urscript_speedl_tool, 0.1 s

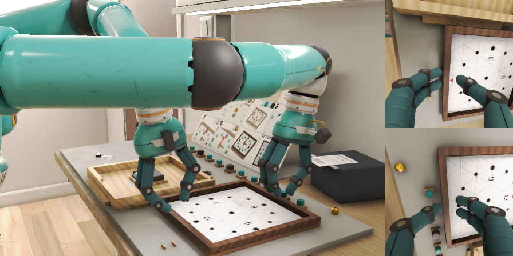R 168 283 731, -19 98 -8, -87 -21 -45, 23, tips 0 -20 145, 12 19 147, -12 20 146. L -35 277 669, 17 98 10, 87 -20 46, 23, tips 0 20 145, 12 -19 146, -12 -19 146. Base. Camera 337, 0 22 97, 100 1 0

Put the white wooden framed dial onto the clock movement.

speedl(in_tool([-0.024, -0.007, 0.019, -0.05, 0.10, -0.07]), a=5) # right
rq_move(209) # right
set_thumb([0.000, 0.000, 0.000]) # right
set_index([0.000, 0.000, 0.000]) # right
set_middle([0.000, 0.000, 0.000]) # right
speedl(in_tool([-0.002, -0.007, 0.040, 0.00, 0.00, 0.00]), a=5) # left
rq_move(208) # left
set_thumb([0.000, 0.000, 0.000]) # left
set_index([0.000, 0.000, 0.000]) # left
set_middle([0.000, 0.000, 0.000]) # left
set_base([0.000, 0.000, 0.00])
